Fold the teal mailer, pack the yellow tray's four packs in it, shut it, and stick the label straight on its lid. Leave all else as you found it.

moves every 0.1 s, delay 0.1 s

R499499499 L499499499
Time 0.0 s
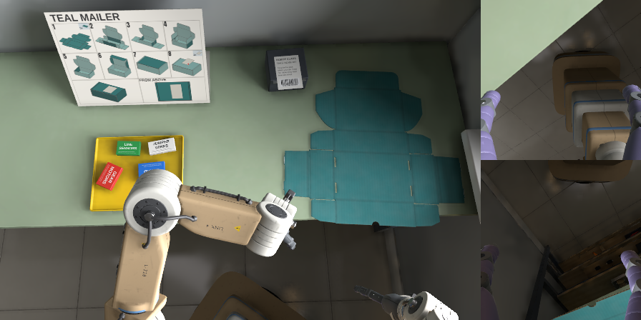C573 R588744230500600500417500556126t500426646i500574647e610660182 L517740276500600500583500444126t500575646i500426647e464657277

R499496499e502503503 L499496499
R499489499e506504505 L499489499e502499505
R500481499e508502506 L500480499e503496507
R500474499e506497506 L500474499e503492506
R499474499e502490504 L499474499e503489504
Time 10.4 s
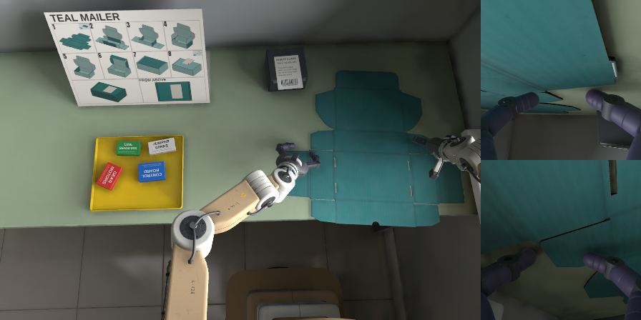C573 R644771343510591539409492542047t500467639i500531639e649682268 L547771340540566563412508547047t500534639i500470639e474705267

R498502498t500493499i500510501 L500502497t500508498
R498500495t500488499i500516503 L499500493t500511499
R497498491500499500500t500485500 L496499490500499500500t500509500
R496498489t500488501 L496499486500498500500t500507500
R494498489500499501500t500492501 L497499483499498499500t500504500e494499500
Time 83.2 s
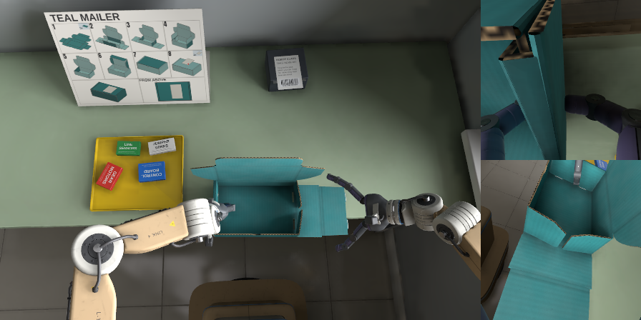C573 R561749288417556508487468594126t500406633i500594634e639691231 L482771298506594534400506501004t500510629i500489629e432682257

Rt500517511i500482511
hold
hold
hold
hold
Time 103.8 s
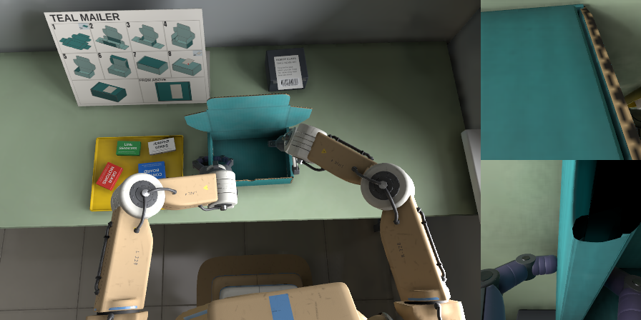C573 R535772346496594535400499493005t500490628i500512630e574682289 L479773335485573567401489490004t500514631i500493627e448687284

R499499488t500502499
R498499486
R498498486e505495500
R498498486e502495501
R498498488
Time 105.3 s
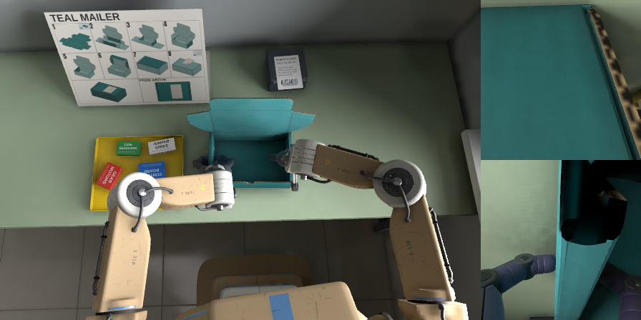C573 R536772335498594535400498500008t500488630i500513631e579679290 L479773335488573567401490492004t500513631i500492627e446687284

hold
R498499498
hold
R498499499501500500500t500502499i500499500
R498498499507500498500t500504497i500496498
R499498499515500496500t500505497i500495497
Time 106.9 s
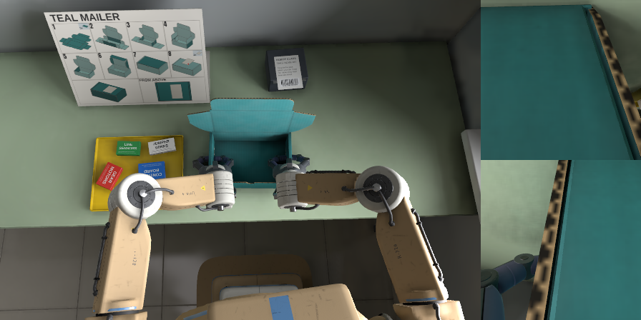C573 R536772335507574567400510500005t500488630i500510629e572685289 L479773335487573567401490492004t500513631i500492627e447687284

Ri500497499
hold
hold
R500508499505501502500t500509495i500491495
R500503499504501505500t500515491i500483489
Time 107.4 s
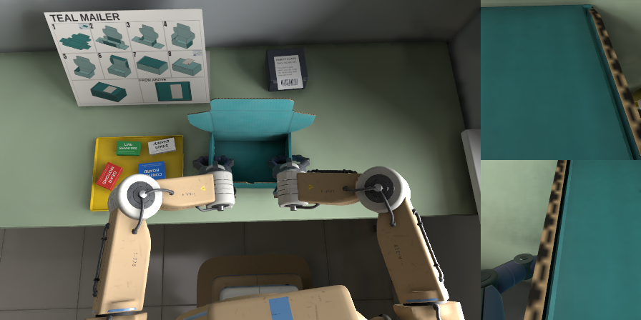C573 R536772335507575566400509499005t500488630i500510629e573685289 L479774335487573567401490492004t500513631i500492627e447687284

R500500499503501508500t500518487i500478483
R500498499502500509500
R499498499502500507500t500519487i500477482
R499498499502499502500
R499499499504499496500i500476482
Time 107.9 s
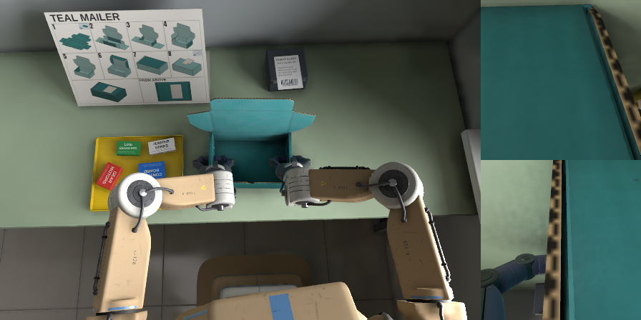C573 R536772335499577564400498501004t500489630i500510629e579684290 L479774335487573567401490492004t500513631i500492627e446687284

R498500499506499492500t500518487
R498503499506500492500
R499505500506500493500
hold
hold
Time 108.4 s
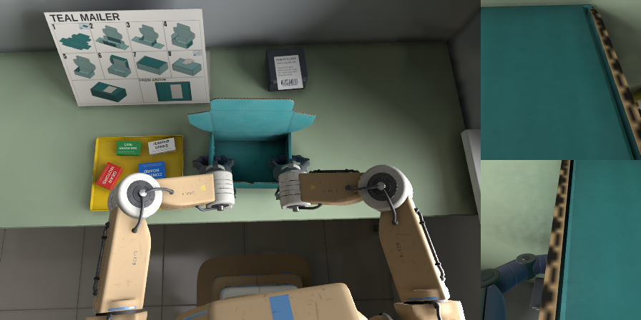C573 R536772335505574567400508499004t500490631i500511630e574685289 L479773335487573568401490492004t500513631i500492627e446687284

R499509500t500517487i500477483
R499511500t500515490i500481487
R499513500t500513491i500483489
R499515500t500512492i500485490
Rt500511493i500486492
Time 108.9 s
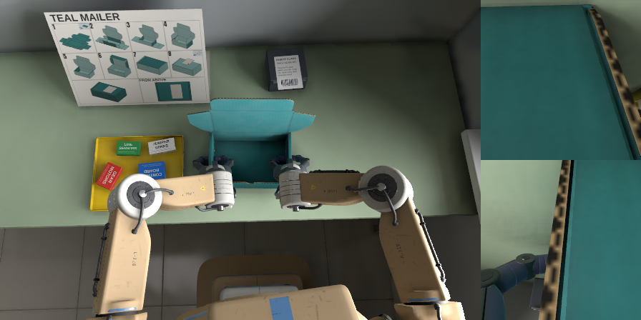C573 R536772335505574567400508499004t500489630i500510630e574685289 L479773335487573567401490492004t500513631i500492627e446687284

Rt500510493i500487492
Rt500510494i500488493
Ri500489494
Rt500510494
hold
R500514499t500508495i500491495 Lt500481487i500518488
R500507499504502499500t500507496i500493496 L500503499502501499500t500484490i500514492
R499501500502502500500t500506497i500495497 L500499499t500489494i500509496
R499500500503502500500t500505497i500496498 L500498499502501499500t500496498i500503499
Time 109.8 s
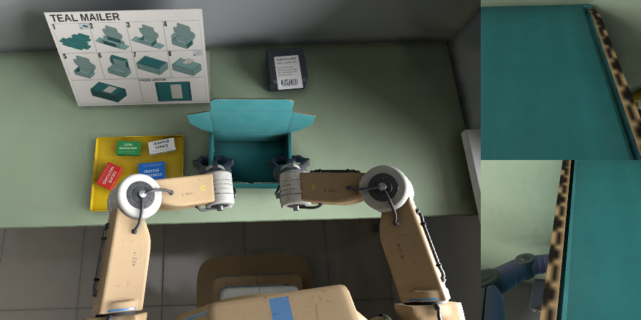C573 R536772335505576565400507499004t500489630i500510630e575685289 L479773335487573567401490492004t500513631i500492628e446687284

Ri500497498 Lt500501500i500499500
R500500498t500504498i500497499 L501499498t500503500i500497500
R500500498 Lt500505500i500495500
Rt500503498i500497499 Lt500506498i500491501
Lt500505498i500492502
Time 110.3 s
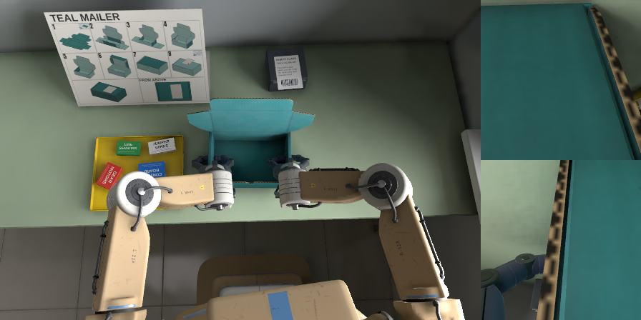C573 R536772335505575566400507500005t500489631i500511630e574685289 L479773335488573568401490492009t500516632i500491628e446686284

Lt500501499i500494502
hold
Ri500498498 Li500497502
R500501499500500500500 L500499498500500500500i500496502
R500500498494501501500 L500496498493503500500
R501500498489501503500i500497499e508493501 L500493498487506500500i500496503
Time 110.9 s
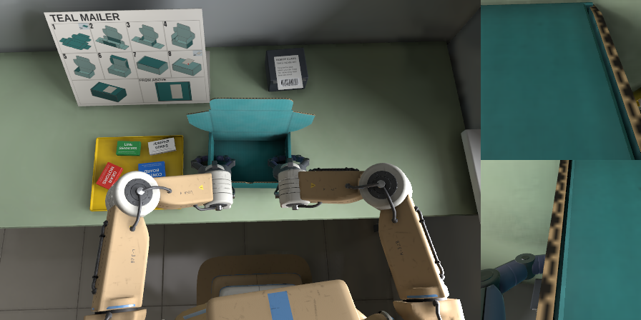C573 R536772335505575565400507500006t500489631i500512630e574685289 L479773335489573568401491493020t500520630i500483629e446686284

R501499498485501504500i500497499 L500494499487505498500i500498501
R501498498483500505500t500502499 L501496498489502496500i500501500
R500498498483500505500 L501497498490500495500
R500498498484500504500 L500498498490500495500
R500498498490500502500 L500499498487500494500
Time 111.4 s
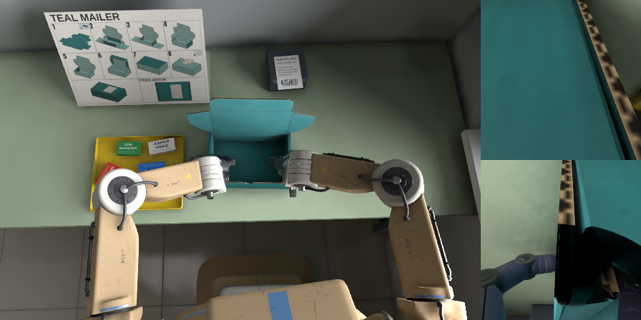C573 R536772334500590543400500500006t500490630i500512630e580681290 L479772334496585552400495500023t500520630i500480631e440681284

L499499498485500494500
L500498498490500496500
hold
L500498498499500500500
hold
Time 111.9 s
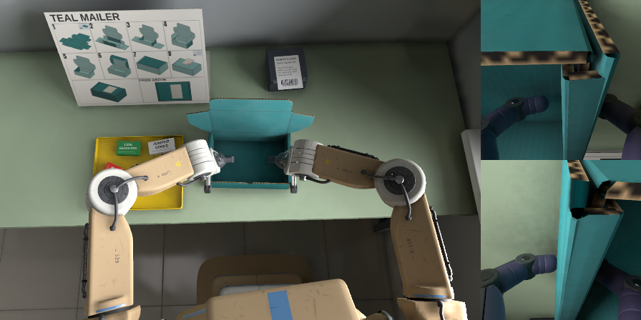C573 R536772333499594535400499500006t500490630i500512630e580681290 L479772334503593536400503500023t500520630i500481631e437680284

L500499499
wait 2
R501499498
R502499498
hold
R501499499
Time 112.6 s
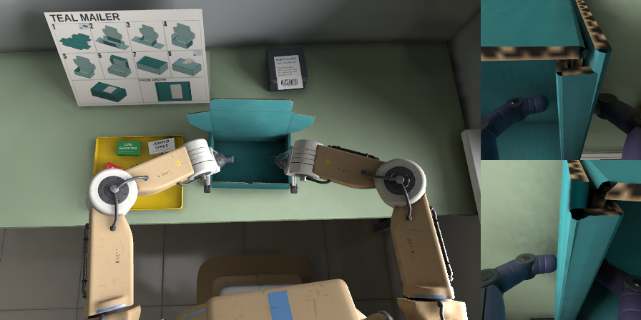C573 R536772333499594535400499500006t500490630i500512630e580681290 L479772333503594535400503500023t500520630i500481631e437680284

hold
hold
L499498499503500497500
L498498499506501494500t500495500i500506500
L498498499505501495500
hold
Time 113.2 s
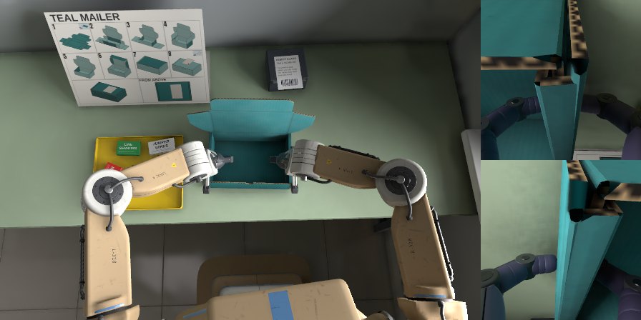C573 R536772333499594535400498500006t500490630i500512630e581681290 L479772334505593538400505501022t500520630i500481631e433681283

L501498499501500500500t500497500i500506500
Lt500497500i500506500e503497501
L501499498t500497500i500506500
Lt500502499i500506499
Lt500499499i500503498
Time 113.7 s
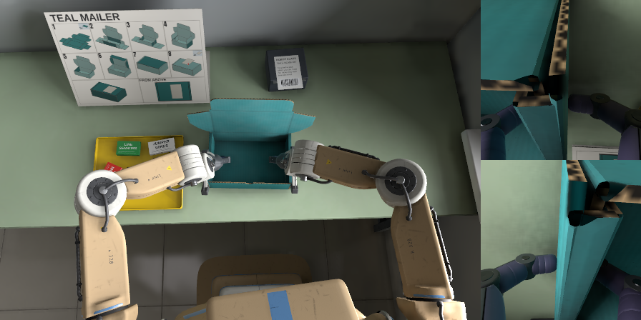C573 R536772333499594535400499500006t500490630i500512630e581681290 L479772334508591541400508502007t500514631i500490632e432680283

Lt500496497i500506495
Lt500492496i500509494
L500498499501500500500
L500498499506499502500t500493497i500509495
L500499499511499504500
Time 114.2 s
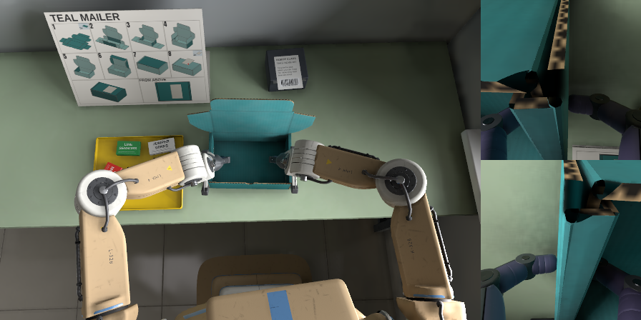C573 R536772333499594535400499500006t500490630i500512630e581681290 L479772334508591541400508502005t500513629i500492630e432680283

L501499499515499504500
L500499499517500504500
L500499499518500505500
L500500499517500504500
L501502500511500502500
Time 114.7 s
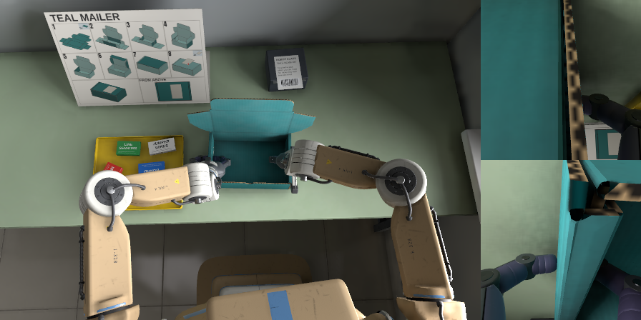C573 R536772333499594535400499500006t500490630i500512630e581681290 L478771334501578563400500502004t500513630i500492630e434683284

L501506500
L501510500
L500512500
L500513500
L500515500505500501500
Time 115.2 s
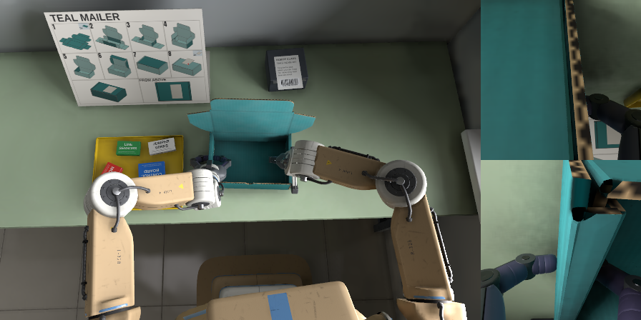C573 R536772333499594535400499500006t500490630i500512630e581681290 L479772335500574567400498502004t500513629i500492630e435685284

hold
hold
R500499500 L500499500500500500500
hold
hold
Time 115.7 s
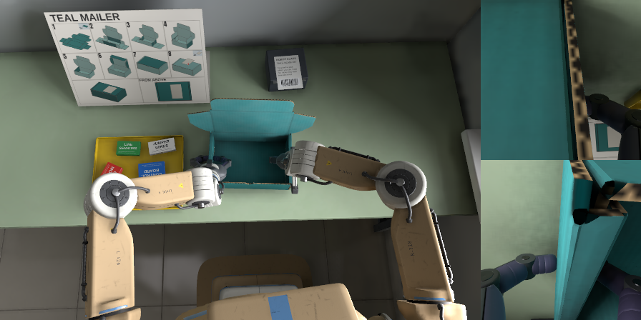C573 R536772333499594535400499500006t500490630i500512630e580682290 L479772335500577564400498502004t500513629i500492630e435684284

hold
hold
L500500498t500497498i500506496
Lt500499500i500501500
Lt500502500i500498500
Lt500504500i500496500
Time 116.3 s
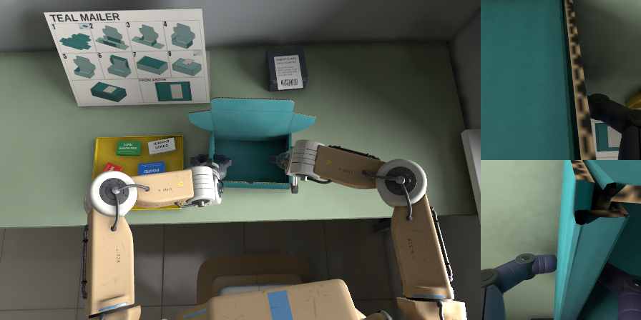C573 R536772333499594535400499501006t500490630i500512630e581681290 L479772335500576565400498502005t500513630i500491630e435684284

Lt500508501i500490500
Lt500508500i500490500
Lt500503500i500493500
hold
Lt500498500
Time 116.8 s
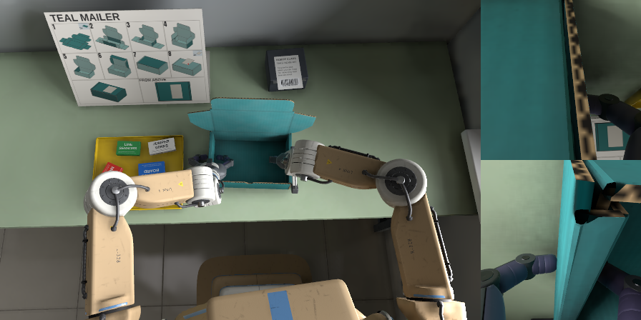C573 R536772333499594535400499500006t500489630i500512630e581681290 L479772335500576565400498502023t500521630i500481631e435684284

hold
L500500498499500500500
L499500498493500499500
L498499499488500498500
L499498499485500498500
L500497499485500499500
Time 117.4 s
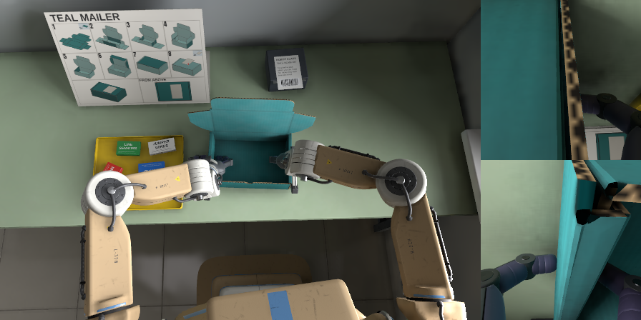C573 R536772333499594535400499500006t500490630i500512630e581681290 L478772335501582558400499502022t500520630i500481631e434683284

L501498498484500500500
L501498498487500499500
L500498498493500499500
hold
L500498499
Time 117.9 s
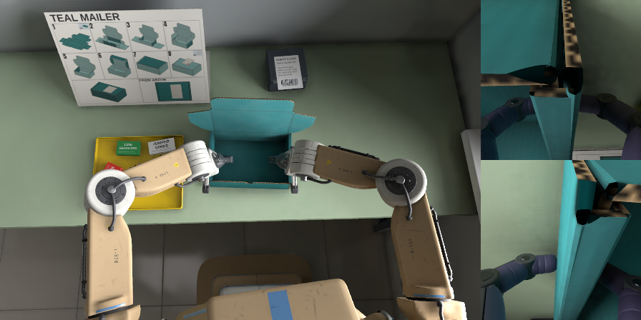C573 R536772333499594535400499500006t500490630i500512630e581681290 L478772334502593538400502502022t500520630i500481631e435681284

hold
Rt500504499i500493496
R501499500t500508496i500487492 L500499498502499500500
R501499503500498500500t500512493i500481487 L501499498503498500500
R502499506500497500500i500481487 L502499500502497500500
R503499508501497500500 L502499501500497500500
R503499508501496500500 L502499501500497500500
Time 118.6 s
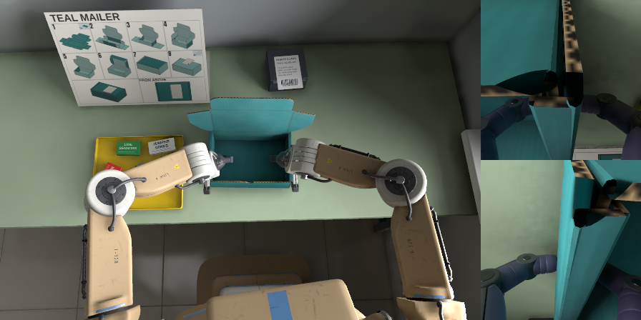C573 R536772334498594535400499499004t500491630i500511629e581681290 L479772334502592540400502500022t500520630i500481631e436682284

R502499506t500507496i500488493 L502499500500497500500
R501499503500498500500t500501499i500497499
Rt500498500i500501500
R500499499500500500500t500496500i500504500
Rt500491500i500508500
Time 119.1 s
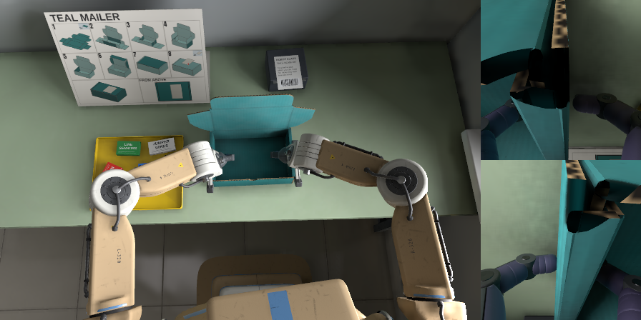C573 R537772338497593535400499494006t500489630i500512630e581682290 L479772335500592540400502496022t500520630i500481631e437682284

Rt500490500i500509500
R500498499t500494500i500506501
Ri500501501
R500492498t500495500i500505501 L500492499t500506500i500494500
R500477496501501501500 L500476498499500499500e498483500
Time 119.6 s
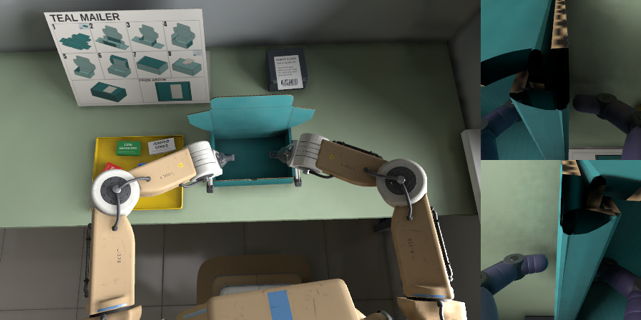C573 R537772338497594535400499494024t500480630i500520630e581682290 L479772335500592540400502496022t500520630i500481631e437682284

R500462494501502502500t500492501i500508500 L499461495498501498500t500509500i500491500
R503453490500502504500t500493500i500507500 L497452490499501497500t500507500i500493500
R506449484499501506500t500493501i500507500 L495449484499500495500t500507500i500493500
R510450478498500507500t500495501i500506501 L492450478498500492500t500505501i500495501
R511457478497500507500e532475491 L492457477498500492500
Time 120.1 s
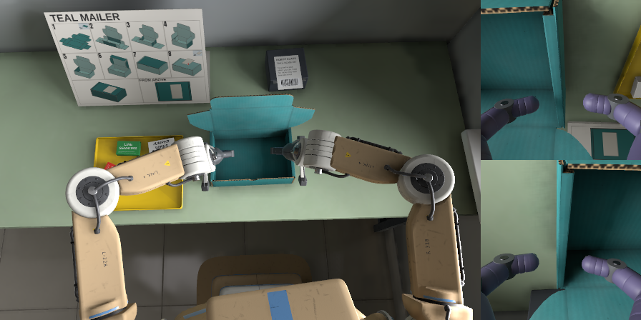C573 R538754334492593536400493496042t500470631i500529631e590670289 L478754331505592539400507496043t500530630i500471631e430670282

R507476486498500504500 L495476486i500498501
L498492495t500500501
hold
R500499500
Lt500501501i500499501
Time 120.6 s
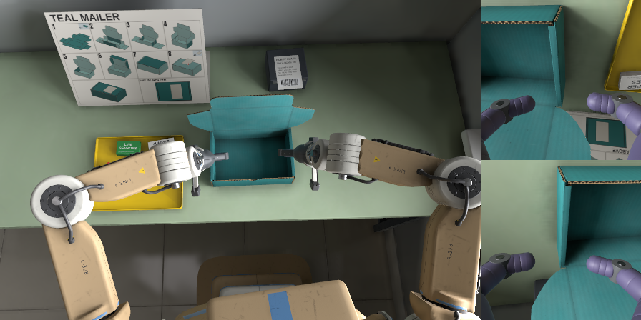C573 R541743329486593534401487496049t500467632i500533632e598663287 L476743326511592537401514496049t500533631i500467632e422664278

Lt500508507i500492507
Lt500522514i500477514
Lt500530514i500466514
Lt500528508i500469508
Lt500519501i500480501
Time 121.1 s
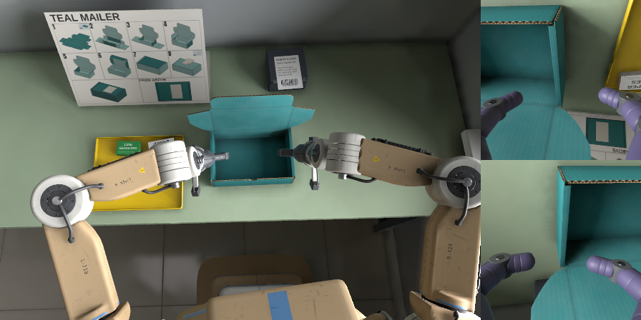C573 R540743329486593534401487497049t500467632i500533632e598663287 L476743326511592537401514496091t500554645i500446645e422664278

Lt500511499
hold
hold
Rt500499501i500501501
Rt500492507i500508507
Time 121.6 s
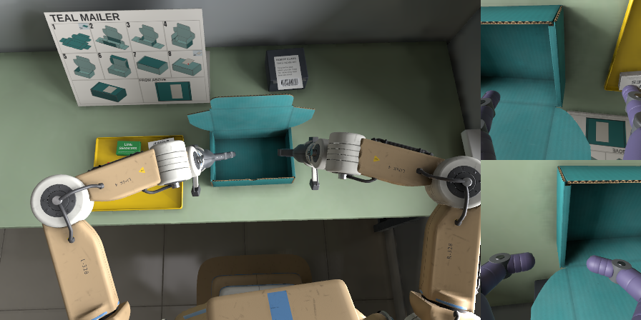C573 R540743329486593534401487497049t500467632i500533632e598663287 L476743326511592537401514496126t500574646i500426646e422664278

Rt500478514i500523514
Rt500470514i500534514
Rt500472508i500531508
Rt500481501i500520501
Rt500489499
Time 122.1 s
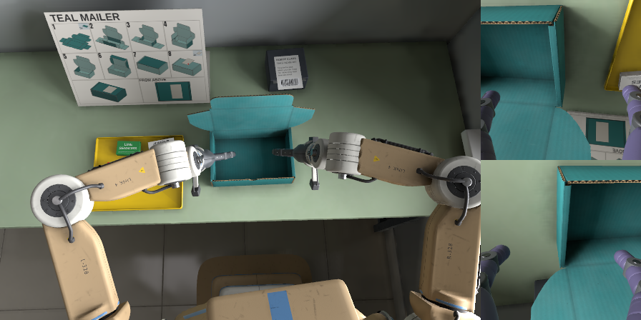C573 R540743329486593534401487497119t500434648i500569647e598663287 L476743326511592537401514496126t500574646i500426646e422664278

hold
Ri500501500
R501498498500498500500t500504500i500497501
R502496497501494500500t500511502i500486504
R504493497501491499500t500504499i500495500
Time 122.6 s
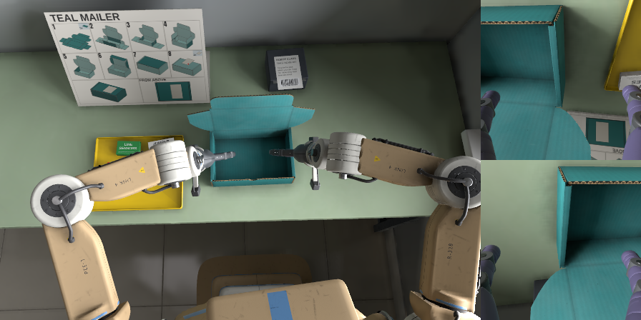C573 R541743329486593534401487496126t500427647i500574646e598663287 L476743326511592537401514496126t500574646i500426646e422664278

R504493497502489499500t500502499i500497499
R504493497502489499500t500501500i500499500
R504493497501489499500t500499500i500501499
R504493498501489499500t500503499i500497499
R504493498502489499500t500504499i500498499
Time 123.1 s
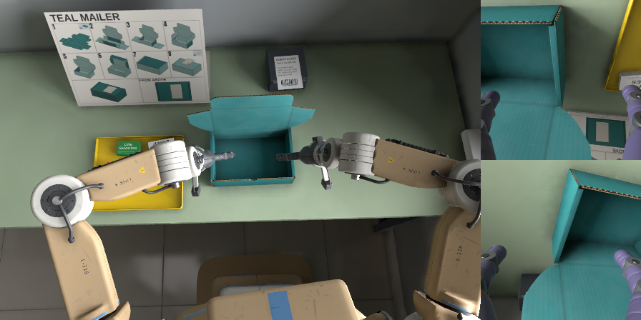C573 R542740328481592533403489477116t500433647i500566648e604662285 L476743326511592537401514496126t500574646i500426646e422664278

R504493497502489499500i500497499
R503493496501489499500t500503500i500496500
R503493497501489499500t500503500i500495500
R504493498501489499500i500495500
R504493497501490499500t500503500i500495500
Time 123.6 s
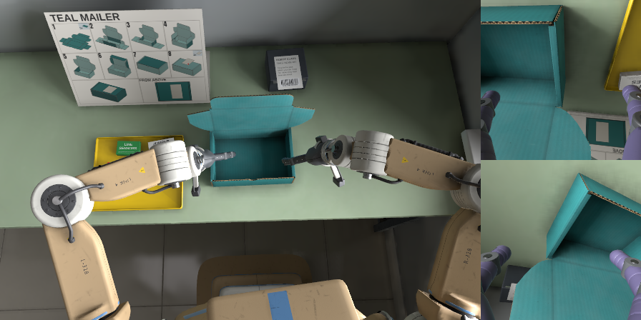C573 R544736327476592531411492456104t500439646i500560647e608661283 L476743326511592537401514496126t500574646i500426646e422664278

R504493497502490499500i500495500
R503493497502489499500t500508500i500495500
R503493497501489499500t500503500i500495500
R504493498501489499500t500508500i500495500
R504493497502489499500t500501500i500495500
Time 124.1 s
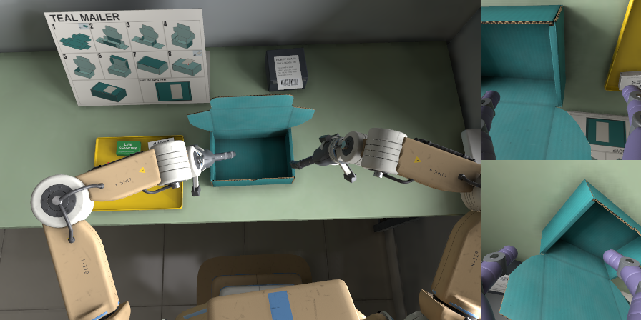C573 R546734326472592529420494440092t500445646i500554647e612660282 L476743326511592537401514496126t500574646i500426646e422664278

R504493497502489499500t500507500i500495500
R503492497502489499500t500501500i500495500e503493496
R503493498502490499500t500508500i500495500e502494497
R503493497502490499500t500502500i500495500
R504493497503490499500t500508500i500495500
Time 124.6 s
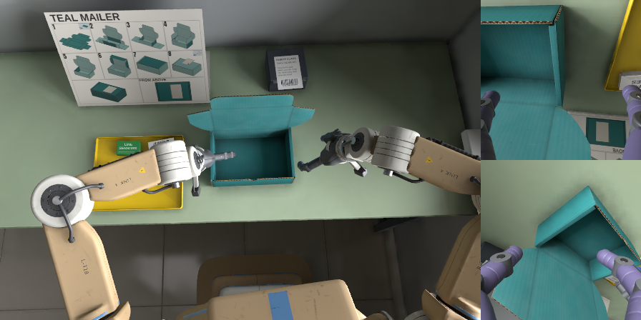C573 R548731325468591526433498426079t500451646i500547646e616657279 L476743326511592537401514496126t500574646i500426646e422664278

R504493497503489500500t500501500i500496500
R503493497503489500500t500507500i500495500
R503493497504490500500t500502500i500491500
R503493497504490500500t500508499i500484498
R503493497504489500500t500505500i500496500
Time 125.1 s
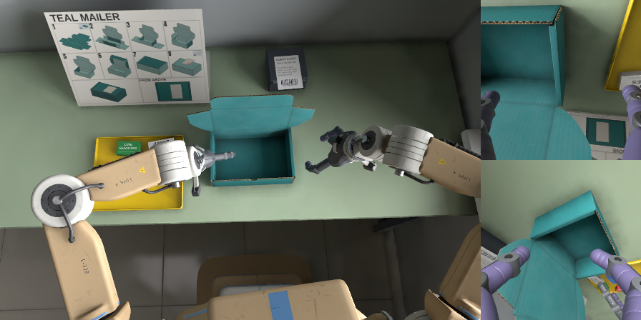C573 R550727324464590525450504413062t500459646i500538646e620657277 L476743326511592537401514496126t500574646i500426646e422664278

R504493497503489500500t500505500i500498500
R503493497503490500500t500501500i500500501
R503493497503490500500t500505499i500490498
R503493497504489500500t500505500i500498500
R503493498504489500500i500497500
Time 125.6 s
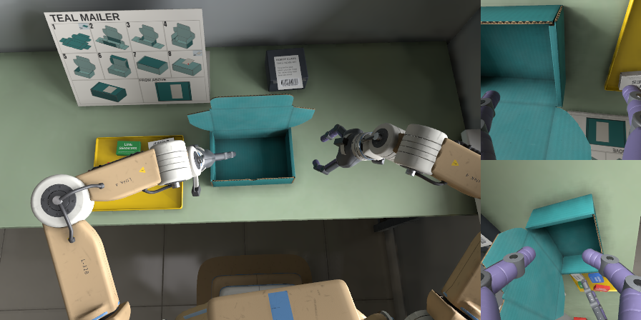C573 R551725323459589523466509406049t500465646i500531646e623656275 L476743326511592537401514496126t500574646i500426646e422664278

R504493498503490499500t500504500
R504493497503490499500t500504501i500497501
R503493497503490500500t500504500
R503493497503489500500t500504500i500496500
R503493497504490500500i500498500
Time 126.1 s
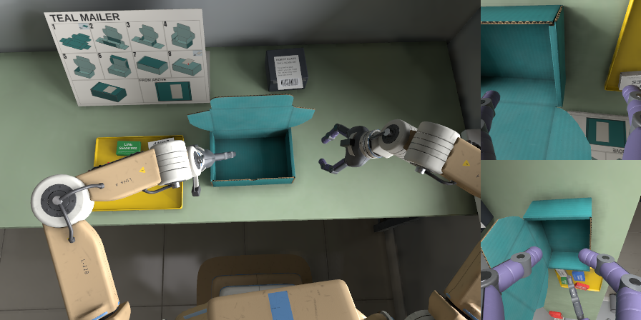C573 R553721323455587520486515402037t500473646i500526647e626656273 L476743326511592537401514496126t500574646i500426646e422664278

R503493497504490500500t500507498i500490497
R503493497503489500500t500502500i500498500
R502494497503491500500t500504500i500494499
R501496498t500511497i500485495
Rt500501500i500498500
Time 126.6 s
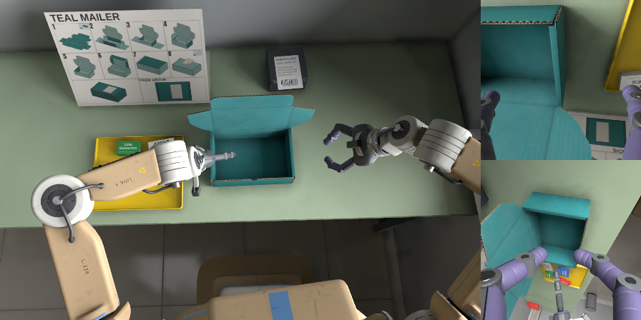C573 R555719322452586517503521402027t500477645i500521646e628655271 L476743326511592537401514496126t500574646i500426646e422664278

Rt500498501i500504502
hold
hold
hold
R498499498
R498499498500499500500
